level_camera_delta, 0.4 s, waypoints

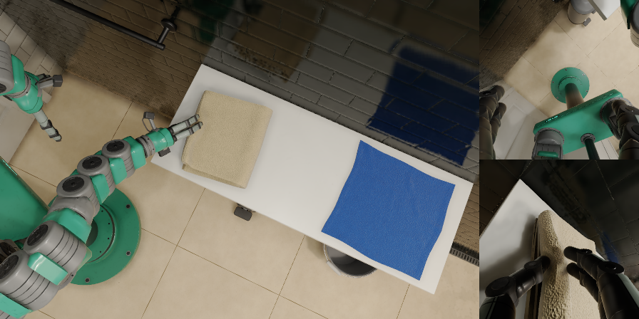R -136 1101 332, 73 41 54, 59 -78 -20, 17, tips 0 -19 149, 12 14 150, -12 17 150. L -463 927 315, 0 100 0, 28 0 -96, 126, tips 0 75 145, 12 -74 147, -12 -74 147. Camera 2175, 0 98 20, 100 0 0

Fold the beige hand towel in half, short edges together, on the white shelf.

R494499501500500500609t500443496i500561496m500556496 L500500500
